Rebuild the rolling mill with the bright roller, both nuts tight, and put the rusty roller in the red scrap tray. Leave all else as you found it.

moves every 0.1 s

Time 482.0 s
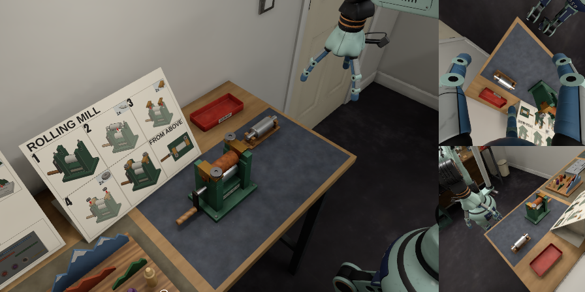C547 R578637440500600500442500419142t500418647i571541647m429541647e619564364

hold
B503502500
B510508500
B519516500
B528523500
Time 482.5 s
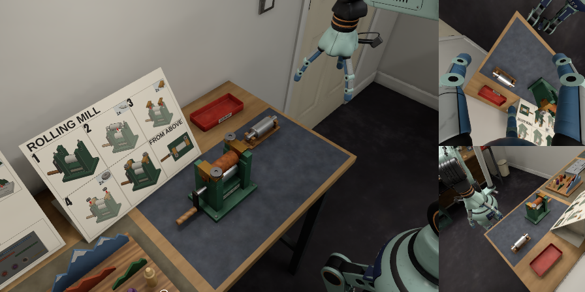C547 R571637440500600500442500419142t500418647i571541647m429541647e614564364

B534527500
B538531500
B539532500
B537530500
B534527500
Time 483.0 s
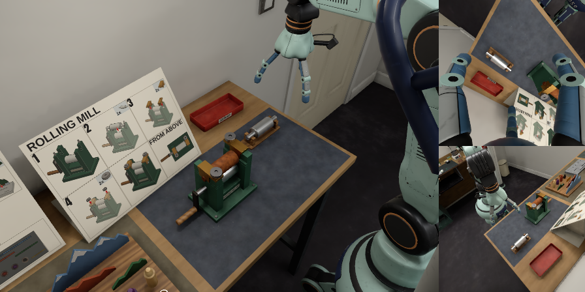C547 R544637438501600500442500419142t500418647i571541647m429541647e588564362

B528523500
B520516500
B510508500
hold
hold
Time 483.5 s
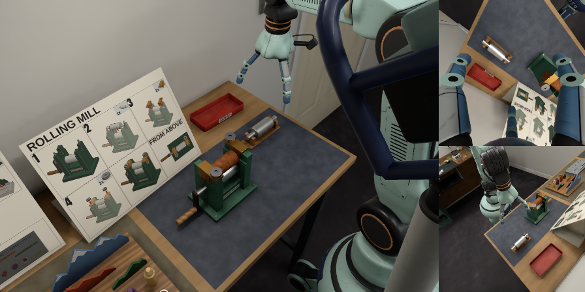C547 R535637438501600500442500419142t500418647i571541647m429541647e576564361

hold
hold
hold
hold
hold
R493500489500523500500t500512500i490494500m510494500
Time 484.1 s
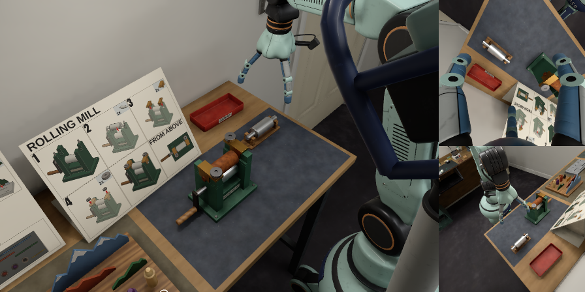C547 R535637438500600500442500419142t500418647i571541647m429541647e576564361

R485500477500547500500
R482500472500556500500t500511500i491495500m509495500
R483500473500556500500t500507499i491495499m509495499
R483500473500557501500t500506500i491495500m509495500
R483500473500557501500t500505500i491495500m509495500
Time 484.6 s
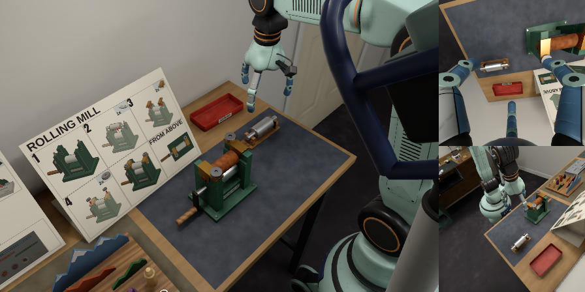C547 R526637424501600500400501503113t500434647i555532647m445532647e579562355

R483500472499558501500t500506500i490494500m510494500
R483500472499559501500t500507500i490494500m510494500
R483500473499558501500t500508500i490494500m510494500
R483500473499557501500t500508500i490494500m510494500
R483500473499557500500t500508500i490494500m510494500
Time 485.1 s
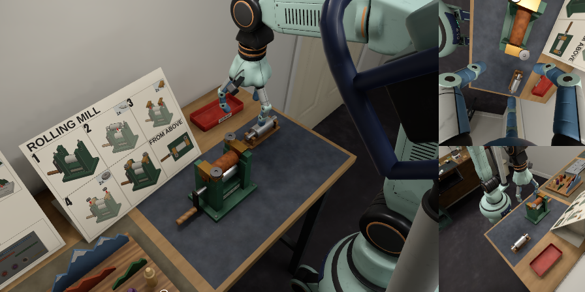C547 R518637410500600500447500585088t500443647i543525647m457525647e582561351

R483500473499558500500t500508500i489494500m511494500
R483500473499556501500t500508500i489494500m511494500
R483500473499557501500t500511500i490495500m510495500
R483500473500558501500t500512500i495497500m505497500
R483500473500558501500t500512500i497498500m503498500
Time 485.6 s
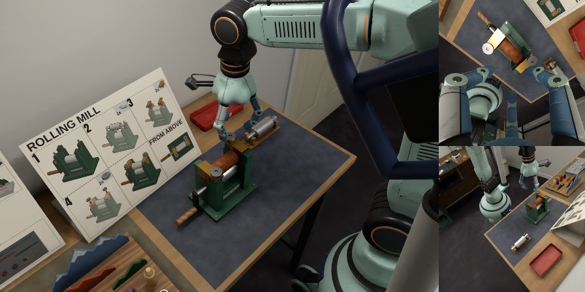C547 R507637394501600500560499580053t500459647i527516647m473516647e582561351

R483500472499558501500t500505500
R483501473499555501500t500510497i485491494m515491494
R484509476499549500500t500505500i499500500m501500500
R487519480499538500500t500512496i487492494m513492494
R492529488499522501500t500500501i507504502m493504502
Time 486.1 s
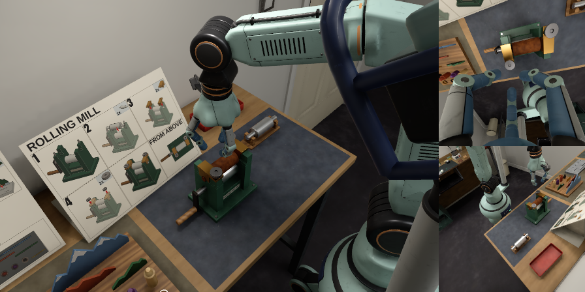C547 R499641380501600500600499499034t500472646i520512645m480512645e580562352

R498533496500508501500
R500529500
R500521500
R501510500
R501503500
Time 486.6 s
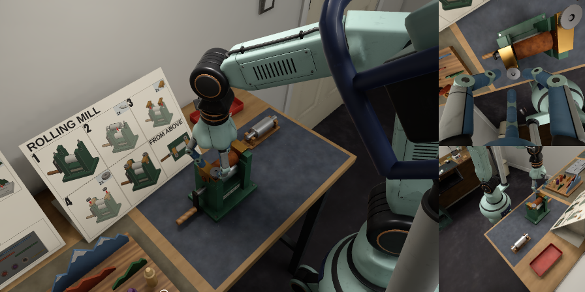C547 R498654379500600500600500492043t500470646i526515646m474515646e577562353

hold
hold
hold
R501508501
R502515501500501500500
R502516500
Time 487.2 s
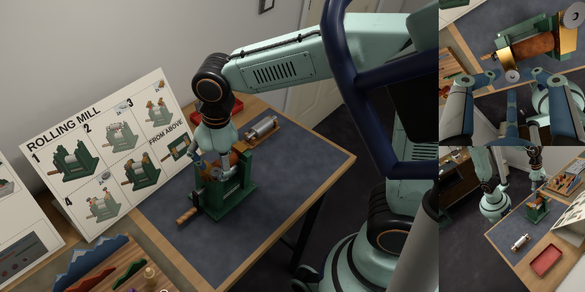C547 R499657379500600500600500491044t500470646i526515646m474515646e576562354

R501512500
R500506500
hold
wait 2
Rt500504500i496498500m504498500
hold
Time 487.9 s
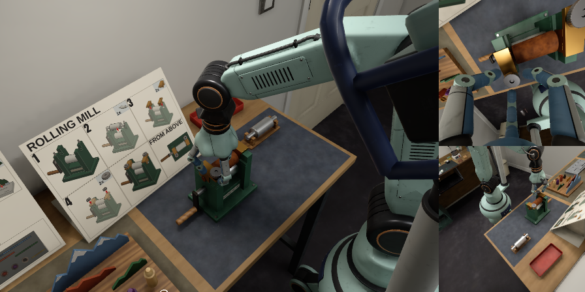C547 R499661379500600500600500491043t500471646i525514646m475514646e575563354

Rt500504500
Rt500504500i496498500m504498500
Rt500504500
Rt500504500i496498500m504498500
Rt500504500i496498500m504498500
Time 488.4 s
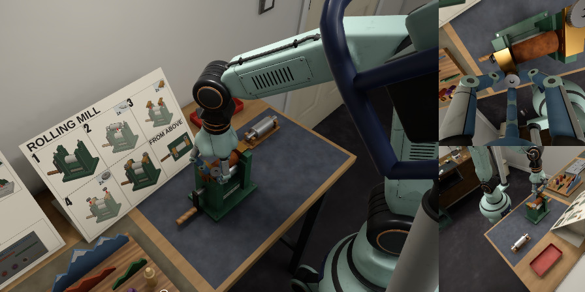C547 R499661379500600500600500491030t500477646i520512646m480512646e575563354

Rt500504500i496498500m504498500
Rt500499500i501500500m504498500
Rt500504498i495497497m505497497
Rt500509496i488493494m511493494
hold
R500500500m510494495
hold
hold
Rt500509496m511493494
Ri488493494
hold
Rt500510496i487493494m512493494
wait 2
R500500500500477500500i486492493m513492493
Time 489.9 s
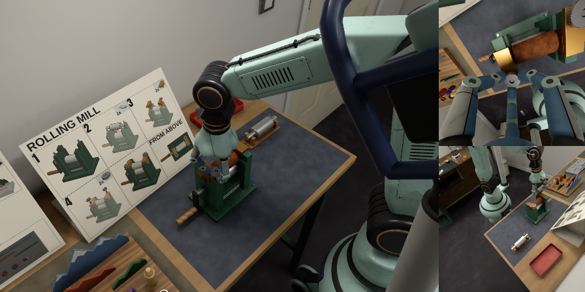C547 R499661379500600500600500491024t500480646i518510646m483510646e575562354

R500500500500454500500t500511495
R500500500500445500500i486491493m514492493
R500500500500445500500t500512495
R500500500501445500500m515492492
R500500500501445500500i486490492m515493492
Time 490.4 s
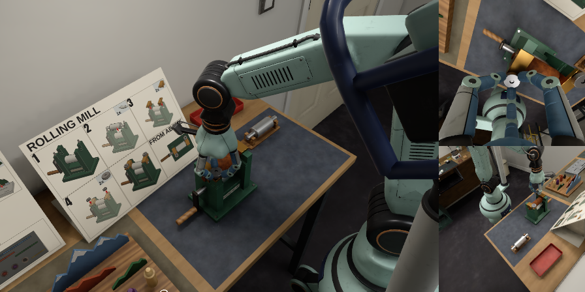C547 R499661379500600500565500576024t500480646i517511646m482509646e575563354

R500500500500444500500
R500500500500444499500
R500500500500444500500
R500500500500445500500
R500499500501446500500
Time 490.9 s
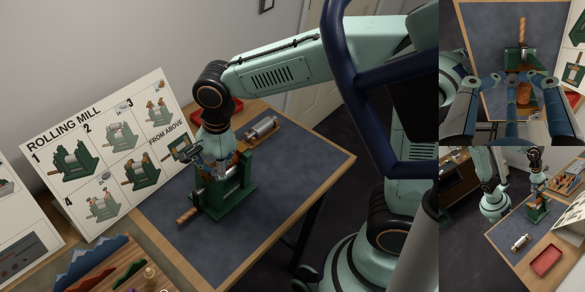C547 R499661379500600500465500594024t500480646i517510646m483510646e575563354

R500500500501446500500
R500500500500444500500
R500499500500444500500
R500500500500444500500
R500500500501445500500
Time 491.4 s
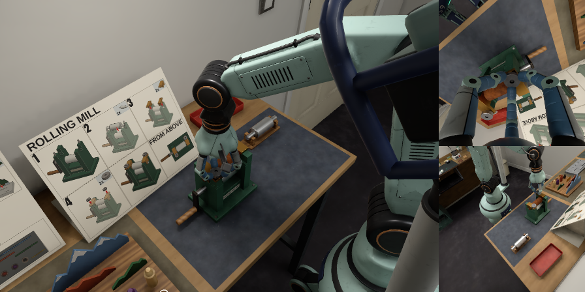C547 R499661379500600500402500518024t500480646i517510646m483510646e575563354

R500499500501444500500
R500500499500445500500
R500500500500445500500
R500499500501445500500i487490493m516493492
R500500499501445500500
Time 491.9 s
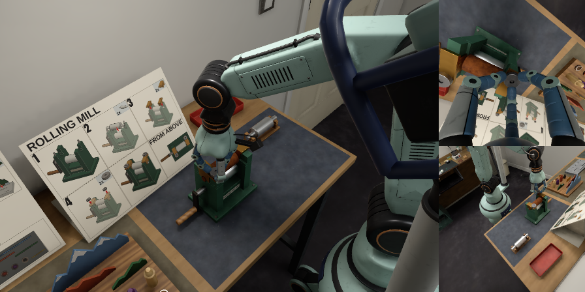C547 R499661379500600500436500423024t500480646i517510646m483510646e575563354

R500500500500445500500
R500500500500445500500
R500500500501445500500
R501499499501444500500
R501500500500446500500
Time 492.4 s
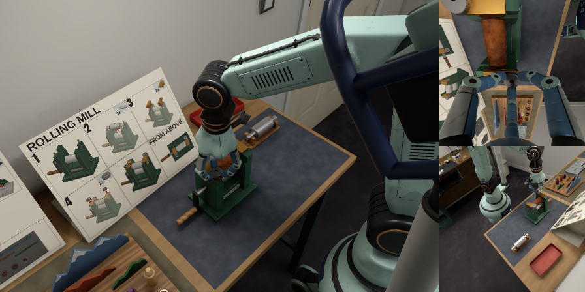C547 R499660379500600500535500406024t500480646i517510646m483510646e575562354

R500500500500445500500
R500499500500448500500
R500500500500468500500
R500500500500489500500
hold
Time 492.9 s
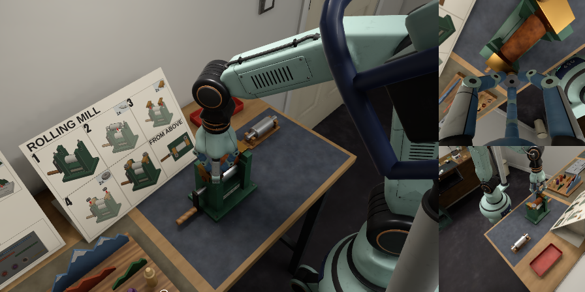C547 R499660379500600500587500450024t500480646i517510646m483510646e575563354

hold
R501500500500502500500t500509496i490492495m512495495
R501500500500507500500t500503499i496497499m504498499
R500500500500527500500t500499500i501501500m499500500
R500500500500548500500t500497500i502502500m497501500
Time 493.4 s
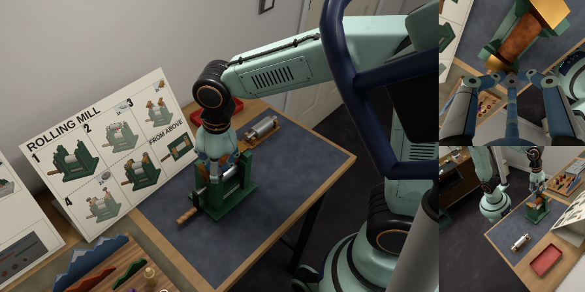C547 R499660379500600500577500436026t500479646i519510646m482511646e575562354

R500500500500558500500t500496500i503503500m496502500
R500500500500559500500
R500500500499559500500
R500500500499559500500t500498500i502501500m498501500
R500500500500560500500
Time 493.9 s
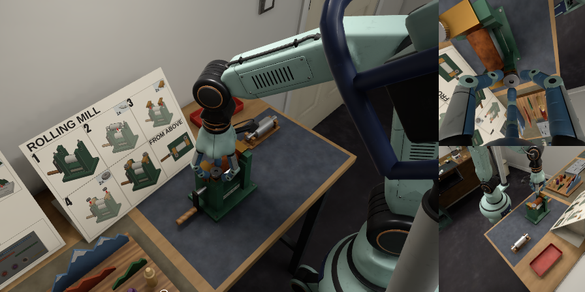C547 R499660379500600500476500403034t500475646i522513646m478513646e575562354

R500500500500559500500
R500500500499559500500
R500500500499559500500
R500500500500559500500
R500500500500559500500
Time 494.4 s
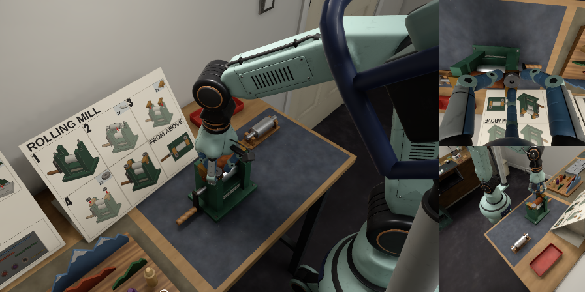C547 R499660379500600500402500479036t500474646i523513646m477513646e575562354

R500500500500559500500
R500500500499560500500
R500500500499559500500
R500500500500559500500
R500500500500559500500
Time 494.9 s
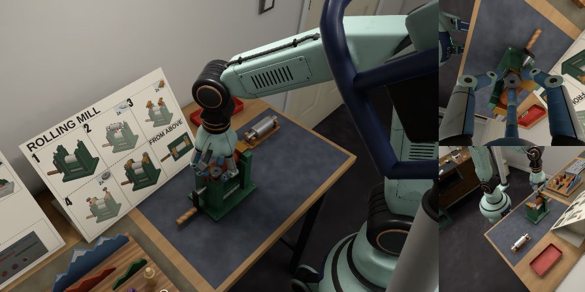C547 R499660379500600500431500572036t500474646i523513646m477513646e575563354

R500500500500559500500
R500500500500558500500
R500501500500559500500
R500501500500559501500
R500500500500559501500
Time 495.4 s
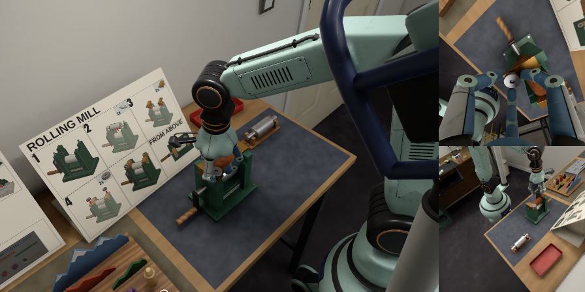C547 R499661379500600500545500589036t500474646i523513646m477513646e575563354

R500499500500559500500
R500500500499559500500
R500500500499558500500
R500500500500555500500
R500500500500534500500
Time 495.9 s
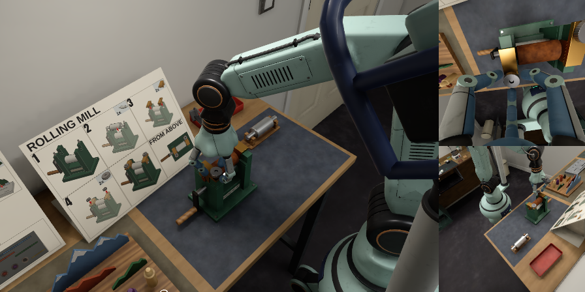C547 R499660379500600499599500510036t500474646i523513646m477513646e575563354

R500500500500511500500
R500500500
hold
Rt500505500i496498500m504498500
R500500500500499500500
R500500500500498500500i496498500
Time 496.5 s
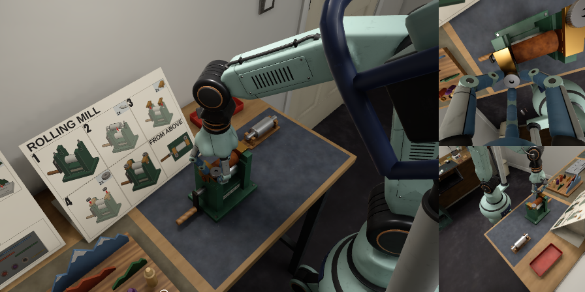C547 R499661379500600500600500491031t500477646i520512646m480512646e575563354

R500500500500497500500t500505500i496498500m504498500
R500500500500492500500t500499500i496498500m504498500
R500500500500473500500t500499500i501500500m504498500
R500500500501452500500t500505498i495496498m505497498
R500500500501443500500t500512495i489492494m511495494
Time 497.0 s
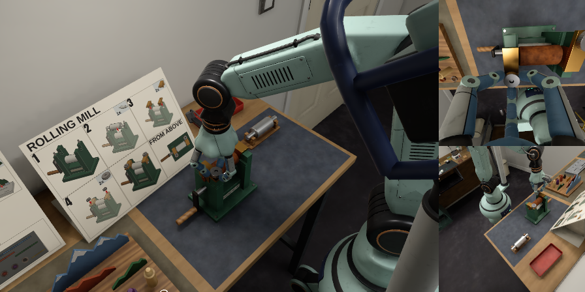C547 R499660379500600500595500532027t500478647i519512647m482510647e575563354

R500500500500442500500t500515494i483489491m516491491
R500500500500441500500
R500499500500441500500t500512495
R500499500500441500500m516493492
R500500500500441500500
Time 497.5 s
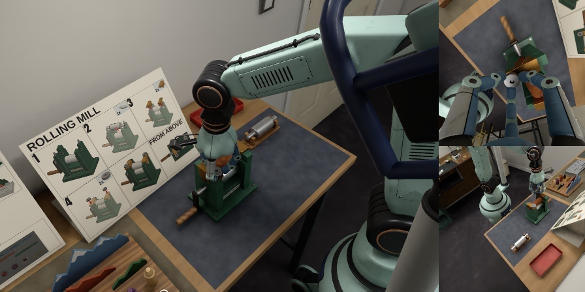C547 R499661379500600500513500599024t500480646i517511646m483509646e575563354

R500499500501441500500
R500499500501441500500
R500500500500440500500
R500500500500441500500
R500499499500442500500
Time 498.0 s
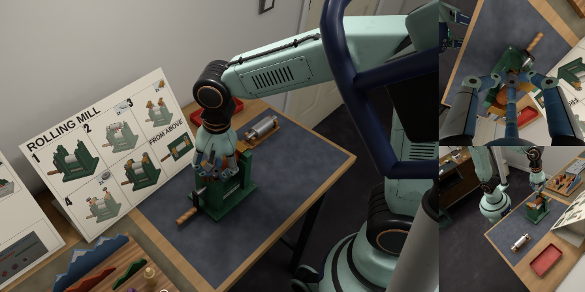C547 R499661379500600500423500564024t500480646i517511646m483509646e575562354

R500499499501442500500
R500500500501441500500
R500500500501441499500
R500499499500441499500
R500499499500441500500
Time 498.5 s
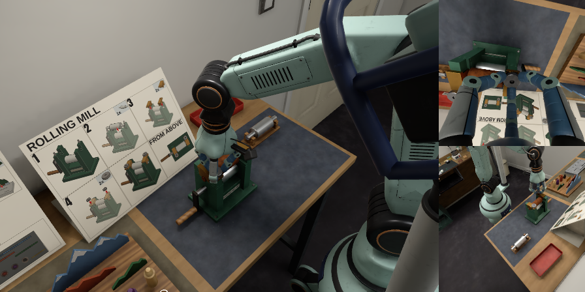C547 R499660379500600500414500449024t500480646i516511646m482509646e575563354

R500500500500441500500
R501500500501441500500
R500499500501441500500
R500499500500442500500m517494492
R500500500500441500500
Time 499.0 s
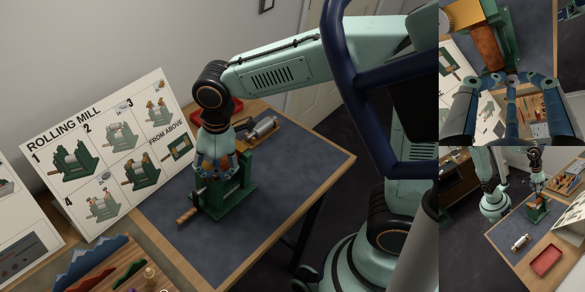C547 R499660379500600500508500400024t500480646i516511646m483509646e575563354

R501500500500442500500
R501499500500440500500
R500499500501444500500
R500500500501466500500
R501500500500488500500
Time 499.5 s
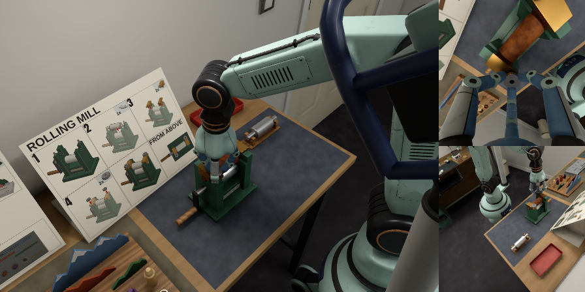C547 R499660379500600500586500449023t500480646i516511646m483509646e575563354

hold
hold
R500499500500502500500t500509496i489493494m513495494
R500500500500507500500t500503499i496497498m504498498
R500500500500527500500t500499500i501500500m499500500
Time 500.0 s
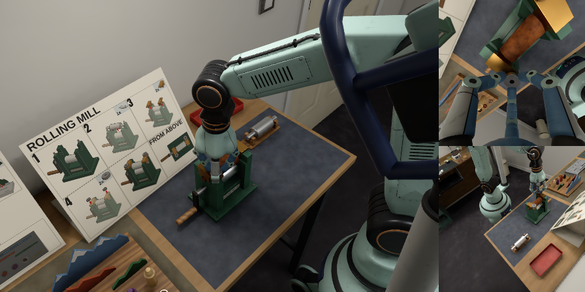C547 R499660379500600500585500447024t500480646i517511646m483510646e575563354

R501500500500548500500t500497500i502502500m497501500
R501500500500558500500t500496500i503503500m496502500
R500500500499558500500i502502500
R499500500499560500500i502501500
R499500500500559500500t500499500i502500500
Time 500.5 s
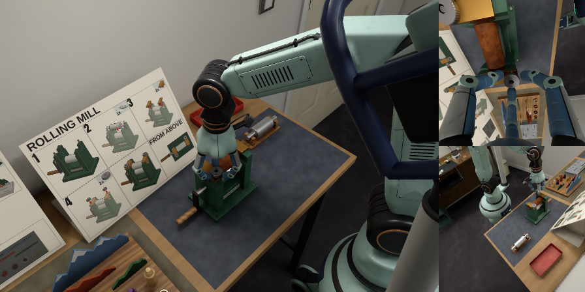C547 R499660379500600500499500400033t500475646i520513647m478512646e575563354

R500500500500559500500t500499500m499501500
R500500500500558500500
R500500500500558500500i501500500
R500500500500560500500
R500500500499560500500
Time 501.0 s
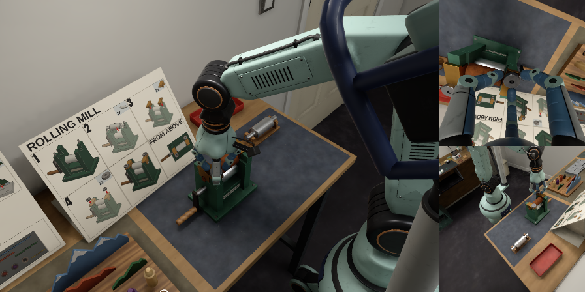C547 R499660379500600501410500457035t500474647i522513647m478513646e575563354

R500500500499559500500
R500500500500559500500
R500500500500559500500
R500500500500560500500
R500500500500559500500
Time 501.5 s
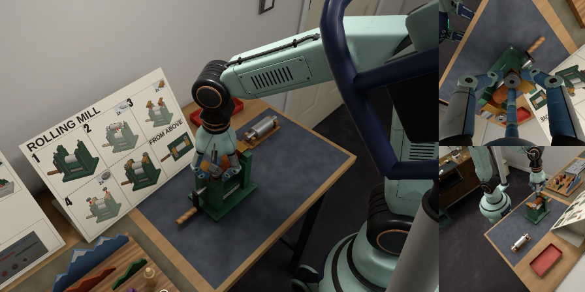C547 R499660379501600500422500563036t500474647i522513647m478513646e575563354

R500500500500559501500
R500500500500558501500
R500500500499560500500
R500500500499559500500
R500500500500559500500
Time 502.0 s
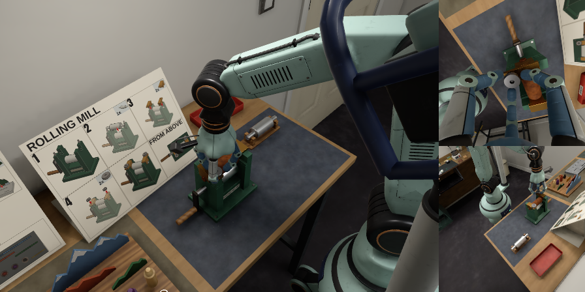C547 R499660379500600500523500597036t500474647i522513647m478513646e575563354

R500500500500560500500
R500500500500559500500
R500500500500558500500
R500500500500559500500
R500501500500555500500
